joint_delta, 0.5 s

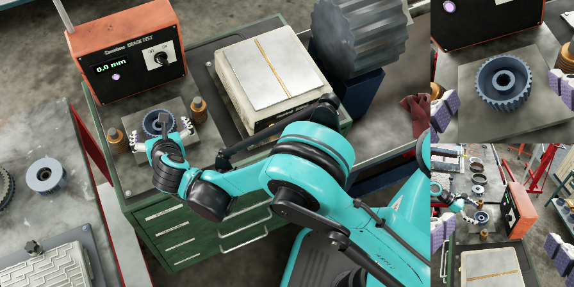R joints 45 -26 93 60 72 95, 428 -278 501, 80 36 -48, 45 -89 7, 116. L joints -7 57 151 44 54 122, 714 -47 79, 52 -62 -58, -77 -64 0, 116. Torso joints 305. Camera 326 383 1007, 22 -42 -88, -92 -38 -5

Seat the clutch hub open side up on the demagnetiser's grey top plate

R500499500500500500500 L478566500497479512500
